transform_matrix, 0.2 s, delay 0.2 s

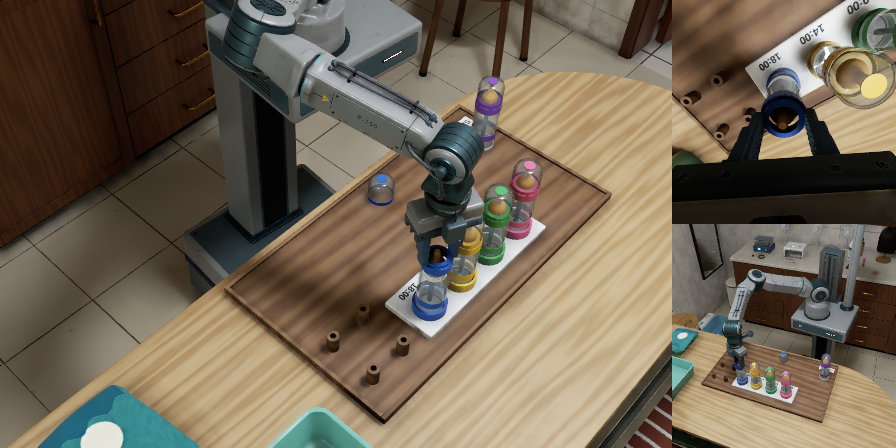R 628 -198 175, 0 0 -100, 34 94 0, 43. Base. Camera 1181 -906 1260, -49 43 -76, 65 76 1
matrix: -0.940 0.341 0.003 0.628 0.341 0.940 0.001 -0.198 -0.002 0.002 -1.000 0.175; gripper: 0.043
base: 0.000 0.000 0.000

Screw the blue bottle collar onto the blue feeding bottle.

matrix: -0.940 0.342 0.003 0.627 0.342 0.940 0.002 -0.199 -0.002 0.003 -1.000 0.170; gripper: 0.033
